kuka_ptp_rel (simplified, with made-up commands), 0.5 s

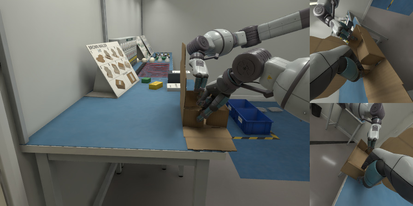R joints 89 45 -74 92 103 -55 -57, 735 -104 50, 9 10 -99, 2 99 10, 9, tips 22 40 152, 23 85 154, 8 55 89. L joints 58 38 -37 106 58 -60 -55, 756 130 46, 52 6 -85, -11 99 -1, 0, tips 20 -50 152, 25 -66 154, 9 -56 78. Torso joints 450. Base. Camera 870 829 332, 6 -94 -32, -100 -7 0

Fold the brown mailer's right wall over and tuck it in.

R: GRIP(0.0)
R: SET_thumb({thumb_x 0.3, thumb_y 4.3, thumb_z -0.6})
R: SET_index({index_x 1.3, index_y -4.6, index_z -0.7})
R: SET_middle({middle_x 0.1, middle_y 0.0, middle_z -1.2})
L: GRIP(0.1)
